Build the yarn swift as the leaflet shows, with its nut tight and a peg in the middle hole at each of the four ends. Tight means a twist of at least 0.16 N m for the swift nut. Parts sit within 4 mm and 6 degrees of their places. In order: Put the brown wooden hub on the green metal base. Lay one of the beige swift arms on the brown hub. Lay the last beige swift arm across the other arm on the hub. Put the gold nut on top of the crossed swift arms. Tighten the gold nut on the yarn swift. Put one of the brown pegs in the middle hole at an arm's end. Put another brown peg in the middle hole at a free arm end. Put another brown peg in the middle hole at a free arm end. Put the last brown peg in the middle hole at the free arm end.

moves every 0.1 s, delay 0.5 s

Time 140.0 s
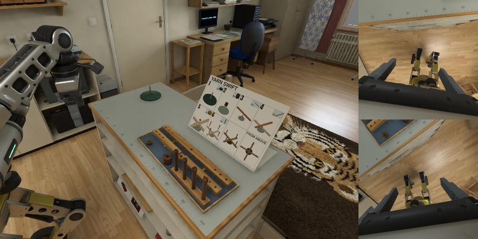C534 R422581377500600500535500406110e394560320 L376595436500600500535500406110e332574481

hold
R500498500 L500498500
R500494500e500494500 L500494500e500494500
R500489500e500488499 L500489500e500488500
R500484500e500483499 L500484500e500483501
R500479500e500480501 L500479500e500480500
R500475500e499479503 L500475500e501478499
R500476500e499479503 L500476500e501479499
R500479500e499480501 L500479500e500479500
R500480500e500480500 L500480500e500480500
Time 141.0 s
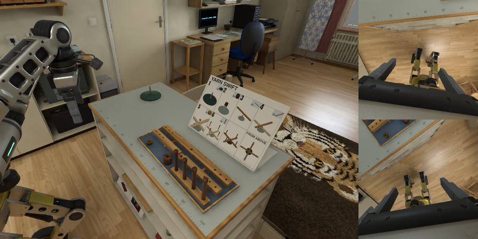C534 R421576377500600500535500406110e394556320 L376590436500600500535500406110e332570481

R500480500e500480500 L500480500e500480500
R500479500e499479500 L500480500e500480500
R500479500e499479501 L500479500e500479500
R500481500e501480499 L500480500e500480500
R500481500e501481499 L500481500e500480500
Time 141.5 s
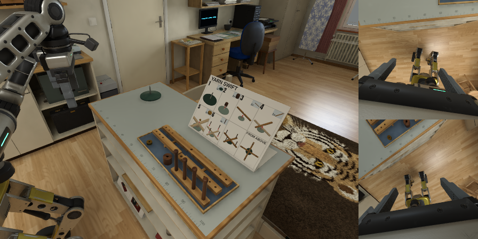C534 R422564377500600500535500406110e393544321 L376577436500600500535500406110e332558481

R500480500e500480500 L500481500e500480500
R500480500e500480500 L500480500e500480500
R500481500e501481500 L500480500e500480500
R500481500e500480500 L500480500e500480500
R500481500e500480500 L500481500e500480500
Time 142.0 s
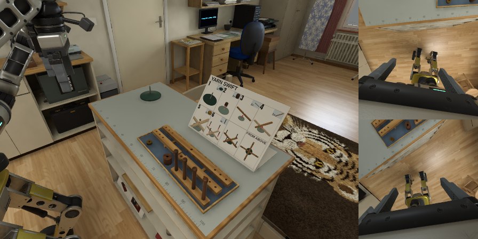C534 R422552377500600500535500406110e393533321 L376566436500600500535500406110e332546481

R500480500e501481500 L500481500e500480500
R500480500e501481500 L500481500e500480500
R500483500e501481498 L500483500e500481501
R500488500e501482496 L500487500e499483502
R500493500e501489497 L500493500e500490502
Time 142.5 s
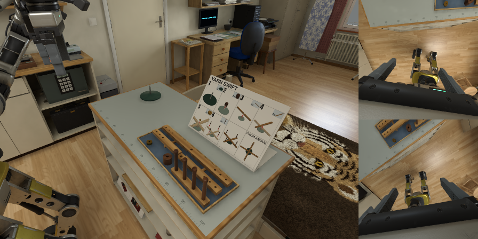C534 R421541377500600500535500406110e393521321 L376555436500600500535500406110e332535481

hold
hold
hold
hold
hold
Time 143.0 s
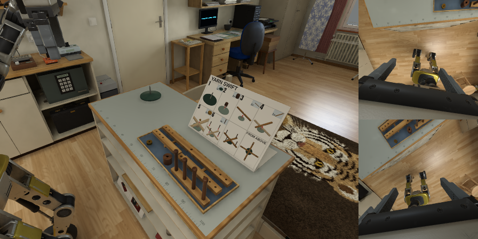C534 R421533377500600500535500406110e394512320 L376547436500600500535500406110e332526482

B503500501
B513500506
B527500513
B541501519
B552501522
R502501502 B557501525
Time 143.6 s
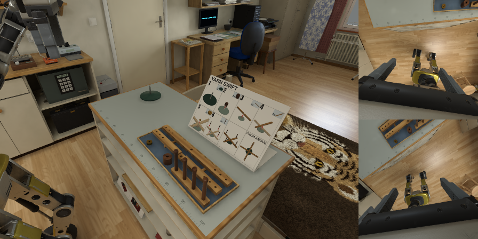C534 R422533377500600500535500406110e394512320 L376547436500600500535500406110e332526482

B557501525
B552501523
B543501520
B531501515
R498499498 B516501508
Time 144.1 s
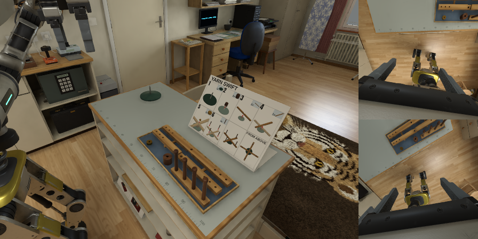C534 R443533393500600500542500409110e419512334 L393547448500600500542500409110e345526491

B505500502
B503500499
R499499499 B505500499
B504500499
B502500492
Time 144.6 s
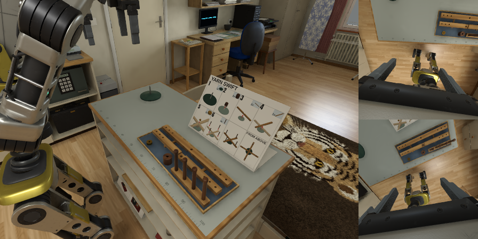C534 R461534410500600500548500412110e441512349 L408547462500600500548500412110e357526500

B501500480
R499499498 B501500466
L502500499 B502500453
R501500499 B502500443
B502500435
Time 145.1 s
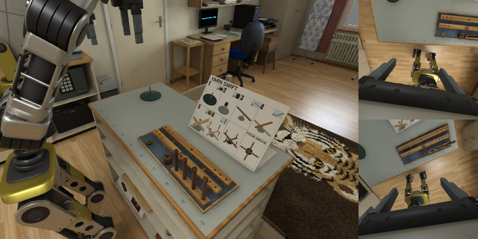C534 R462533410500600500547500412110e442512349 L409547462500600500547500412110e359526501

B502500430
B502500428
B502499428
L500500500 B502499431
B502500437
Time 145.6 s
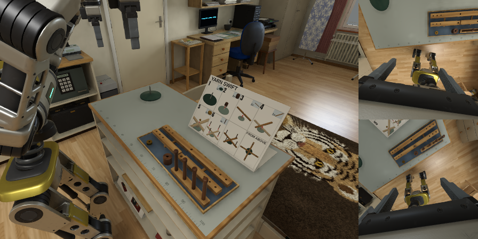C534 R464533390500600500529500404110e433512335 L423547452500600500529500404110e381526500

B502500445
B501500455
B501500468
B500500481
hold
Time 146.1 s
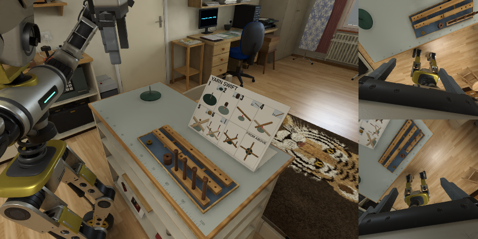C534 R462533363500600500502500400110e417512318 L438547433500600500503500400110e411526491

R500500502 L500500502
hold
L500500500
hold
hold
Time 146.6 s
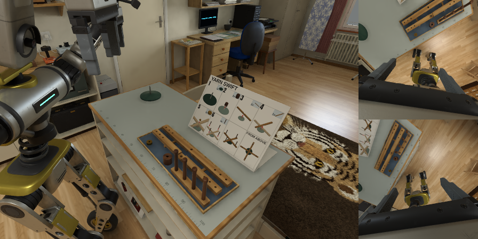C534 R459533353500600500492500400110e409512313 L443547425500600500492500400110e422526486

hold
L502506502500499500497e496500503
L505514504500497500488e493500507
L508526507500493500500e496507512
L512537511500491500489e500516516
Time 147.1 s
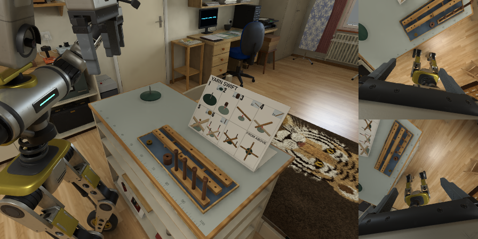C534 R459533353500600500492500400110e410512313 L443547426500600500492500400110e422526486

L514545513500489500500e502521518
L515548514500488500489e501522518
L515548513500488500500e501522516
L515548512500488500491e502522514
L516550513500488500500e502522513
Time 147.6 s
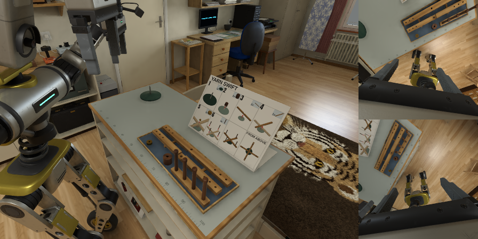C534 R459533353500600500492500400110e410512313 L446558429500600500501500400087e420530491

L516551513500488499494e502521512
L516550512500487499500e502520510
L516550511500485500497e503519507
L516550511500484500500e504519505
L517550511500484499500e506518503
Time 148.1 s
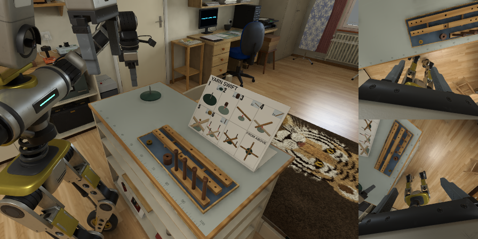C534 R459533353500600500492500400110e410512313 L455586436500600500524500403067e421542499

L518550511500484499500e507517501
L517549511500483500500e507516500
L516544509500483500500e508514498
L515538507500484499500e509512496
L515529504500484499500e509509495
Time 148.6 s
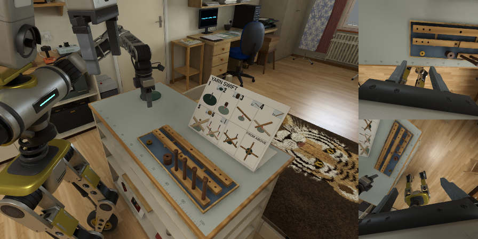C534 R459533354500600500492500400110e410512313 L464614443500600500551500414058e424553503

L514520503500483500500e509506494
L513514501500482500500e508504494
L513511500500482499500e508503494
L512509499500482499500e508502493
L511507497499482500500
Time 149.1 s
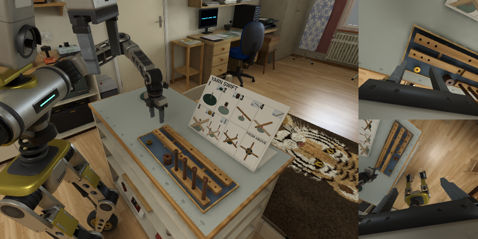C534 R459533354500600500492500400110e410513314 L472637447500600500575500434058e429560501

L510506495500482500500
L511504494500482499500
L509502492500481500500
L508501491500482500500
L507501490500482500500
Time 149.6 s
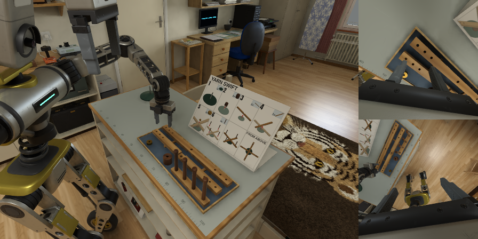C534 R459533353500600500492500400110e410512313 L479643447500600500593500464058e434562497

L506500488500482500500
L506500486500482499500
L505500485500482499500
L503500483500482500500e509496486
L502500481500482500500
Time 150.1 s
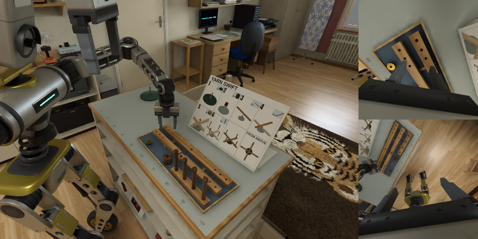C534 R459533354500600500492500400110e410512313 L484645443500600500600500499058e439562492

L501500479500482500500
L501500478500481500500
L500500477500481500500
L499500475499482500500
L498500472499482500500
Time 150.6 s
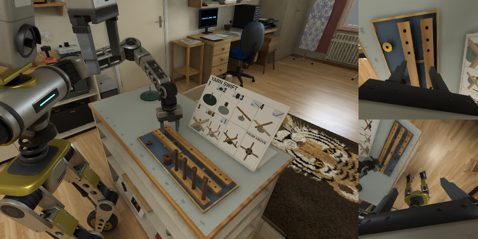C534 R459533354500600500492500400110e410512313 L487645434500600500594500534058e444561484

L497500471500482500500
L496501470500482500500
L495501470500482500500
L495504473500484500500e507498476
L496508477500487500500
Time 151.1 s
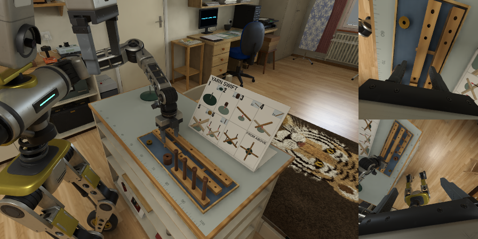C534 R459533354500600500492500400110e410512313 L487645420500600500576500565058e449561475

L498511486500492500500
L499513495
L500508499500499499500
hold
hold
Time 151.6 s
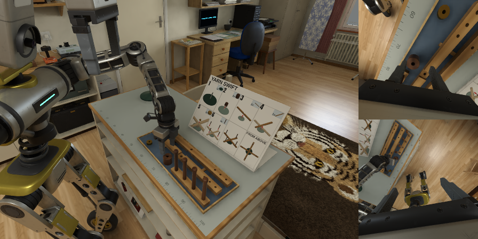C534 R459533353500600500492500400110e410512313 L484647405500600500552500585058e453561462

hold
hold
L500504500
L500508500
L500514500
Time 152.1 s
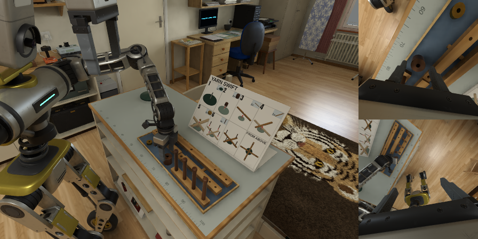C534 R459533353500600500492500400110e410512313 L484650403500600500549500587058e454563460

L501517500499500500500
L500515500
L500509500
L500504500
hold
hold
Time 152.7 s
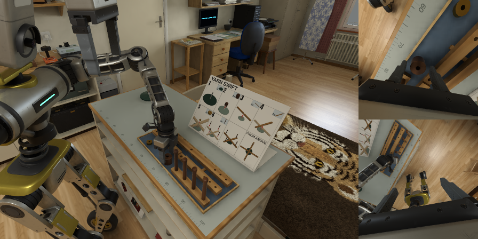C534 R459533353500600500492500400110e410512313 L484656403500600500549500587058e455566460

L501500500500500500460
L501500500500500500460
L500500500500500500461
hold
hold
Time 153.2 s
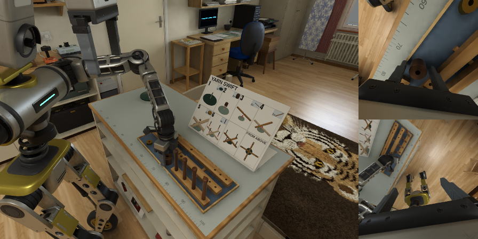C534 R459533354500600500492500400110e410512313 L484658403500600499550500587058e455568459

hold
L500494500
L501486500
L500474500
L499464501
L498462507
L496467516
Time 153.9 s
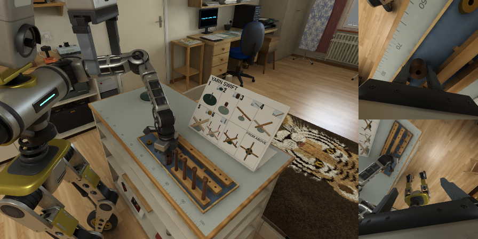C534 R459533354500600500492500400110e410512313 L485657404500600499549500587039e455567460

L493478531
L490489543e483489538
L489496550e479493541
L488499552
L488500552
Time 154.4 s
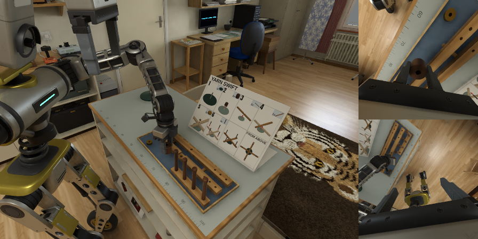C534 R459533353500600500492500400110e410512313 L484640407501600499549500587039e452558466

L488500551501500501500e471512542
L489500551
L490501552e465516537
L490499551e463517534
L490498550
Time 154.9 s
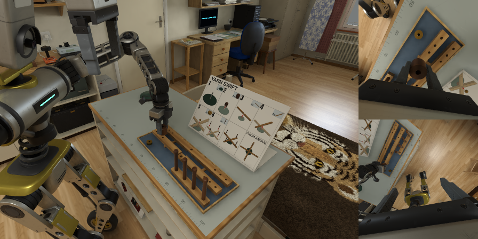C534 R459533354500600500492500400110e410513313 L477637434501600499550501587039e439555489

L489498550
L487498550
L487498551
L488499551
L489499551
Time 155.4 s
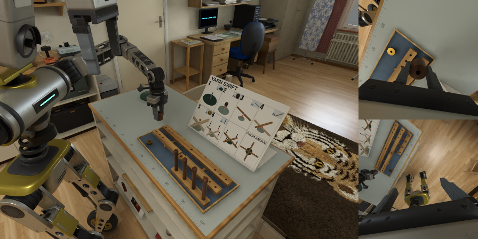C534 R459533354500600500492500400110e410512313 L471636462500600499550501587039e419564509

L489499551
L489498551
L490497550
L490498550
L490499550
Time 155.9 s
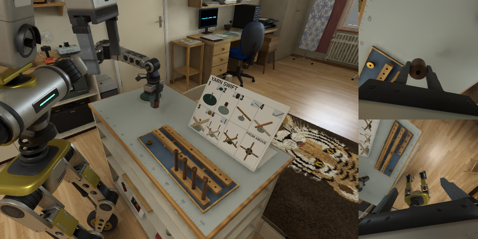C534 R459533354500600500492500400110e410512313 L464636490500600499550501587039e397572518

L489500551e489508500
L489500551e492507500
L489499550e496504499
L488498550
L489498550
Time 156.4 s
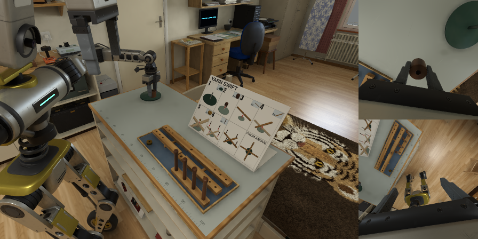C534 R459533353500600500492500400110e410512313 L457635518500600499550501587039e385577519

L490499549
L493500542
L495503533
L497508519
L498511507
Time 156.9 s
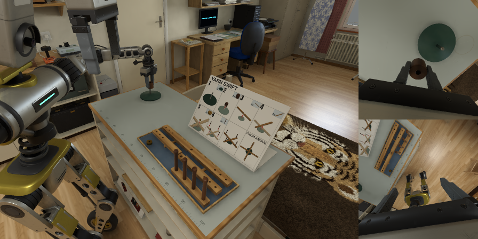C534 R459533353500600500492500400110e410512313 L450634547500600499549501587039e384579519

L500508502
hold
hold
hold
hold
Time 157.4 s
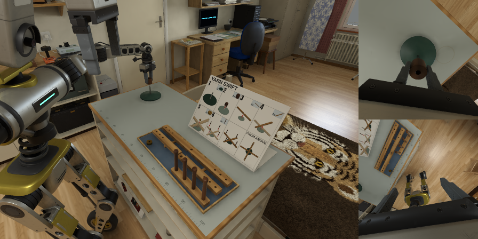C534 R459533354500600500492500400110e410512313 L447637561499600500550501587039e389576519

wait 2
L500501499
L501502497
L501503496
L501504498
L500505500
L500505500
L500504500
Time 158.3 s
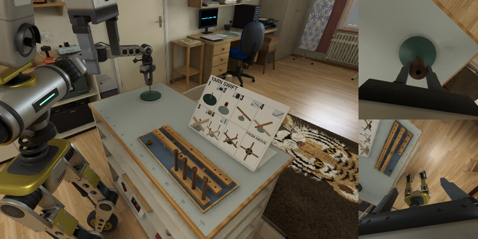C534 R459533354500600500492500400110e410512313 L447638561500600500550500587039e389576519

L501504500
L501505500
L500505500
L499505500
L500505500
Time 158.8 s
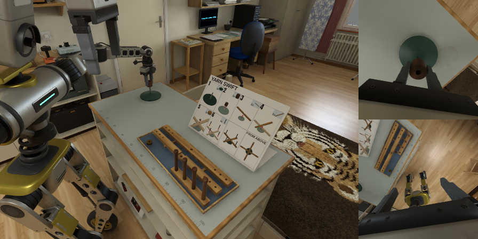C534 R459533354500600500492500400110e410512313 L447641560500600500550500587039e389576519

L500504500
hold
L500500500
hold
hold
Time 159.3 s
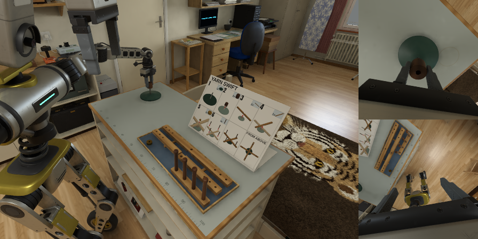C534 R459533354500600500492500400110e410512313 L447644560500600500549500587039e390576519

L500505500
L500511500
L500518500
L500523500
L500520500
L500513500
L499507500
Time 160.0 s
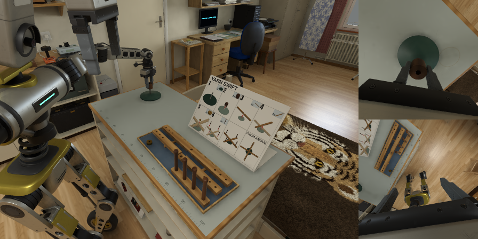C534 R459533353500600500492500400110e410512313 L447646560500600500549500587039e391575518

L500502500500500500515
hold
hold
hold
L500499500
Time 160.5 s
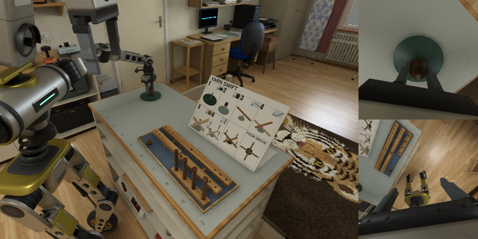C534 R459533354500600500492500400110e410512313 L447655560500600500549500587039e395575518

L501493500
L501485500
L500473500
L500464500500500500503
L502467492500501500500
L505477481500502500491
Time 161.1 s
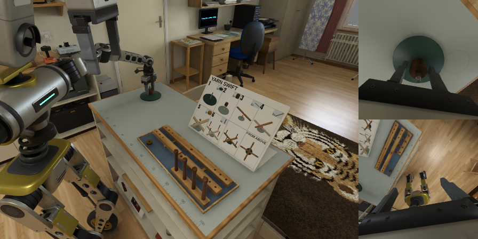C534 R459533354500600500492500400110e410512313 L447655560499600500549500587054e394575518

L509489467500503500500
L513499456500504500500
L515504451500504501500
L515505449500504500500
L515505448499504500500
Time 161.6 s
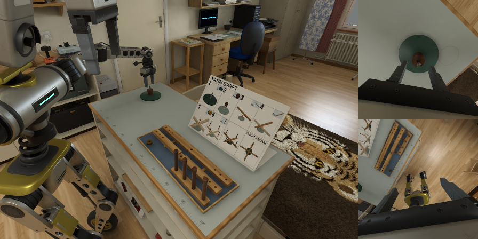C534 R459533354500600500492500400110e410512313 L448639558500600500550500586057e388576519

L515505448499504500503
L516504448499504500500
L516503448499504500495
L516502448499504500500
L515503449500504500500
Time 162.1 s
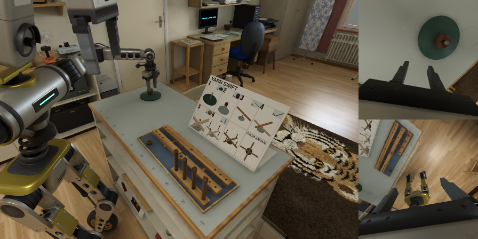C534 R459533354500600500492500400110e410512313 L456639533500600501557499582048e386576519

L516503449500505500500
L517503449499505500500
L517502449499504500500
L517502449500504500500
L516503449500504500500
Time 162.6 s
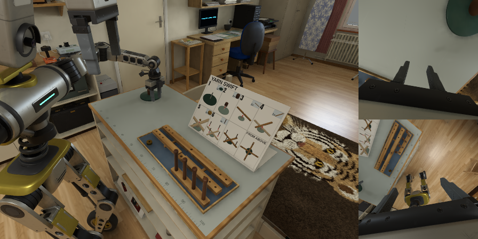C534 R459533354500600500492500400110e410512313 L465641504500600500563500578045e397573518

L515503448499504500500
L515503449499504499500e536495476
L516504450500504499500e536495472
L517504450500505500500e536498468
L517504449500505500500
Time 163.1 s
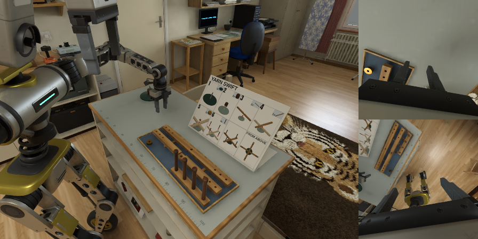C534 R459533354500600500492500400110e410512313 L475643476499600501569500572045e417570510

L517503448499504500500
L515503448499504500500
L515502449500504499500
L515502452500504499500
L512507460500503500500
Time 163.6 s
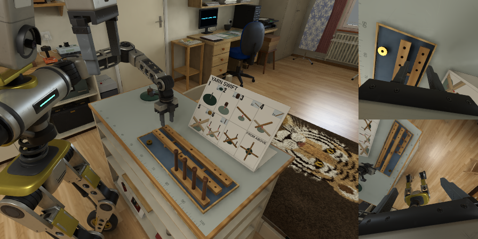C534 R459533353500600500492500400110e410513314 L484645447499600500575500566045e438569494

L509512470500503500500
L505515483
L502514493
L501509499
hold
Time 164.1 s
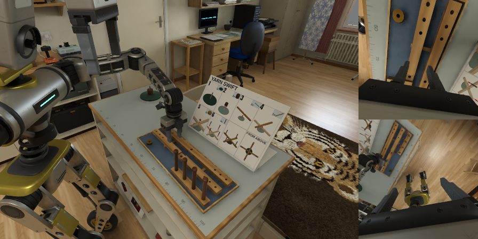C534 R459533353500600500492500400110e410513314 L493647420500600500580500560045e451572472

hold
hold
hold
L500506501
L501512503499500499500
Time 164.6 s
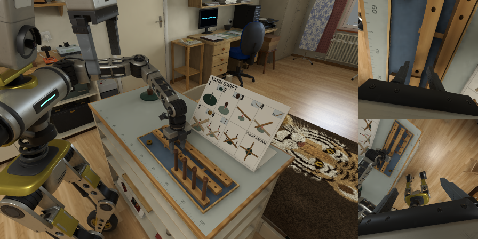C534 R459533354500600500492500400110e410513314 L495653413500600500581500559045e453575467

L501514502
L500513501
L500508500
L500503500
hold
L500500501500500500460
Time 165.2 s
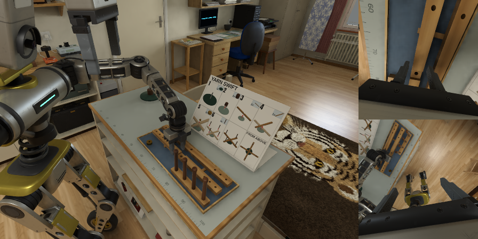C534 R459533353500600500492500400110e410513314 L496656414500600500581500559045e453578467

L500500501500500500460
L500500500500500500471
hold
hold
hold
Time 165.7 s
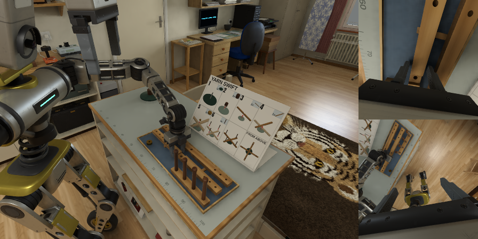C534 R459533354500600500492500400110e410513314 L496659414501600499581500559043e453579467

L500493500e501493499
L500484500
L501470500
L499460502500499500500
L494455511500497500500
L487458521500494500500
L480467533500491500500
